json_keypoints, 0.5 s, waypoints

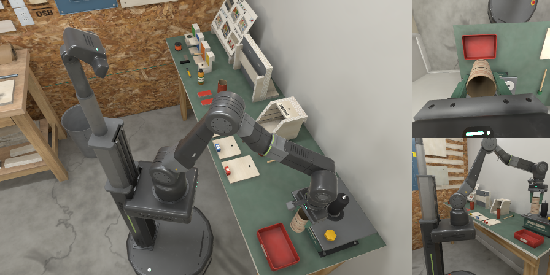R 592 -146 283, 0 0 -100, -48 88 0, 53. Base. Camera 288 -621 1288, -7 61 -79, 99 13 2
{"arm": {"points": [592.0, -146.1, 402.9, 609.7, -177.8, 282.8, 574.9, -113.4, 283.0]}, "base": [0.0, 0.0, 0.000]}

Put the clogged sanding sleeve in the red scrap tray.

{"arm": {"points": [555.2, -172.3, 293.2, 572.0, -203.4, 173.1, 538.2, -140.9, 173.3]}, "base": [0.0, 0.1, 0.000]}
